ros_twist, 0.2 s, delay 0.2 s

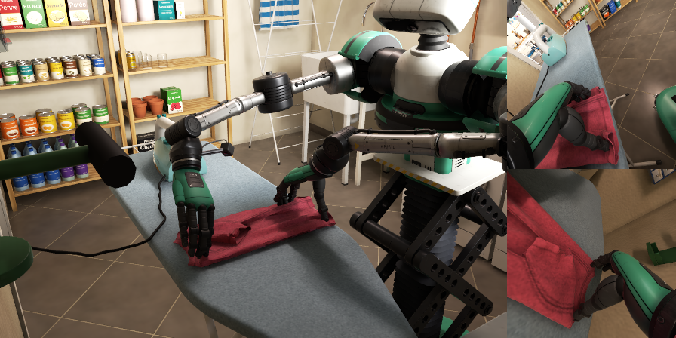R 677 -8 907, 25 2 -97, 2 100 3, 95, tips 15 -10 124, 20 97 127, 4 103 126, -13 104 121, -28 102 103. L 394 -13 895, -1 -2 -100, -18 98 -2, 96, tips 16 9 122, 21 -104 124, 4 -105 125, -13 -106 122, -28 -102 103. Base. Camera 963 750 1388, -45 -80 -38, -87 50 -2

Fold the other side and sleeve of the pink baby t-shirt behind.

right_twist: {linear: {x: 0.022, y: -0.001, z: 0.003}, angular: {x: -0.02, y: -0.22, z: -0.12}}
right_gripper: {position: 0.084}
right_thumb: {thumb_x: 0.000, thumb_y: 0.017, thumb_z: 0.001}
right_index: {index_x: -0.002, index_y: -0.011, index_z: -0.001}
right_middle: {middle_x: 0.000, middle_y: -0.024, middle_z: 0.002}
right_ring: {ring_x: 0.000, ring_y: -0.022, ring_z: 0.000}
right_little: {little_x: 0.000, little_y: -0.022, little_z: 0.010}
left_twist: {linear: {x: 0.000, y: 0.000, z: 0.000}, angular: {x: 0.00, y: 0.00, z: 0.00}}
left_gripper: {position: 0.095}
left_thumb: {thumb_x: 0.000, thumb_y: 0.000, thumb_z: 0.000}
left_index: {index_x: 0.000, index_y: 0.000, index_z: 0.000}
left_middle: {middle_x: 0.000, middle_y: 0.000, middle_z: 0.000}
left_ring: {ring_x: 0.000, ring_y: 0.000, ring_z: 0.000}
left_little: {little_x: 0.000, little_y: 0.000, little_z: 0.000}
cmd_vel: {linear: {x: 0.000, y: 0.000}, angular: {z: 0.00}}
